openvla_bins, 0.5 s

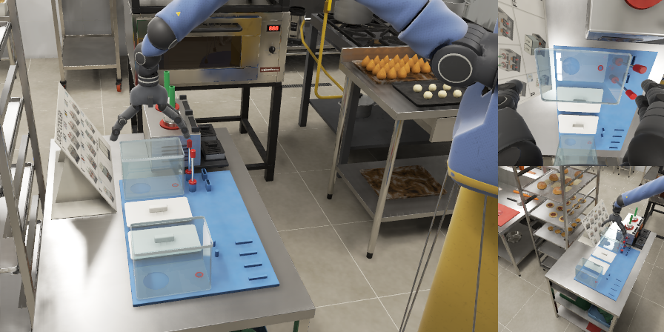R -305 -92 1678, -6 85 52, 97 -8 25, 152, tips 0 -110 164, 15 111 165, -15 110 165. Base. Camera 1000, 6 -86 -51

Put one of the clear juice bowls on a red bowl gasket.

127 134 132 128 128 128 255 128 126 126 128 128 128 128 128 128 128 128 128
